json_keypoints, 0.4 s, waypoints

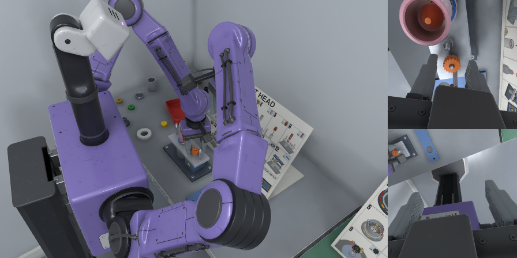R 342 -110 444, 0 0 -100, 0 -100 0, 94. L 372 125 106, 0 0 -100, 98 -19 0, 44. Base. Camera 24 -637 1014, 29 65 -70, 91 -41 0
{"right": {"points": [341.5, -110.2, 563.6, 341.6, -53.1, 443.6, 341.8, -167.1, 443.5]}, "left": {"points": [371.7, 125.3, 226.2, 403.1, 119.0, 106.3, 340.6, 131.3, 106.1]}, "base": [0.0, 0.0, 0.000]}

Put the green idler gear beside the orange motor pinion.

{"right": {"points": [341.0, -109.8, 563.6, 341.1, -52.7, 443.6, 341.4, -166.7, 443.5]}, "left": {"points": [375.5, 167.5, 320.0, 404.1, 154.4, 199.9, 346.3, 181.0, 200.1]}, "base": [0.0, -0.1, 0.000]}
